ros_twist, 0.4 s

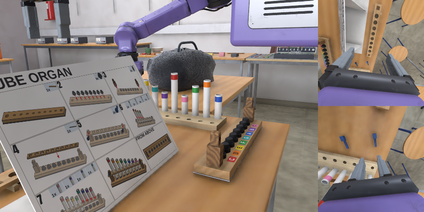R 595 -135 107, -1 0 -100, 89 46 -1, 36. L 557 199 331, 0 0 -100, 100 8 0, 94. Base. Camera -26 604 330, 54 -80 -27, -83 -55 -2

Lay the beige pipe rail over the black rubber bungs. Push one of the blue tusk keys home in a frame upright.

right_twist: {linear: {x: -0.003, y: 0.017, z: -0.003}, angular: {x: 0.00, y: 0.00, z: 0.00}}
right_gripper: {position: 0.039}
left_twist: {linear: {x: 0.012, y: -0.003, z: -0.049}, angular: {x: 0.00, y: 0.00, z: 0.00}}
left_gripper: {position: 0.090}
cmd_vel: {linear: {x: 0.000, y: 0.000}, angular: {z: 0.000}}
